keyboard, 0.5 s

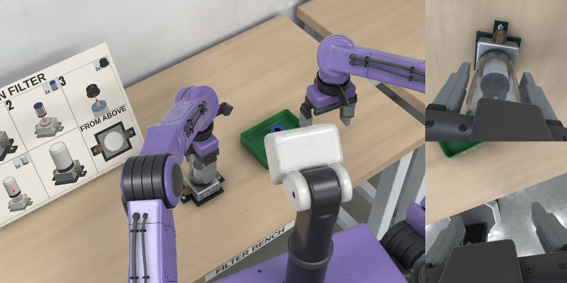R 235 1097 1006, 0 100 0, 92 0 40, 94. L -50 1210 984, 0 100 0, -55 0 83, 70. Base. Camera 1300, -1 75 66, 100 2 0

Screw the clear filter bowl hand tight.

L> x24
